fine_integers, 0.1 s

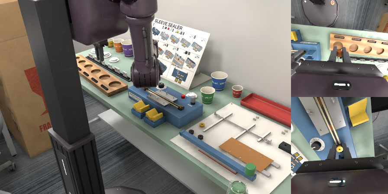R 337 69 80, 0 -1 -100, -95 32 0, 21. L 248 295 190, 0 0 -100, 5 100 0, 17. Base. Camera -479 -870 779, 56 65 -52, 73 -68 -6
33695,6909,8004,18235,-25517,52,2092,24828,29514,19033,-850,-31369,69,1667,0,0,0

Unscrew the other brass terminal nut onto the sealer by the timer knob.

33925,6960,8040,22275,-22126,71,0,24829,29496,19040,-850,-31369,77,2,3,4,1
